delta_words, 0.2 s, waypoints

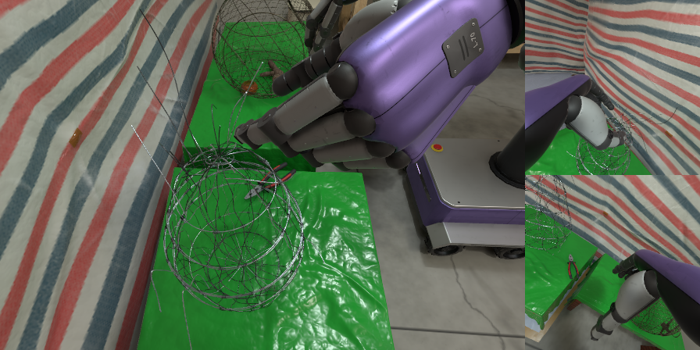R 223 410 785, 0 100 0, -100 0 8, 168, tips 26 -18 216, 37 182 218, 7 183 219, -22 184 213, -49 181 180. L -1 232 307, -72 58 38, 46 -2 89, 49, tips 26 -30 217, 26 -134 219, 11 -76 130, -17 -70 115, -37 -68 104. Camera 762, -4 77 64, 100 5 0

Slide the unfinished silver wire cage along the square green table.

R right 0 L left 5 down 3 away 3 tipaway 0 open 1t500500500i500499500m500500500r500500500l500500499
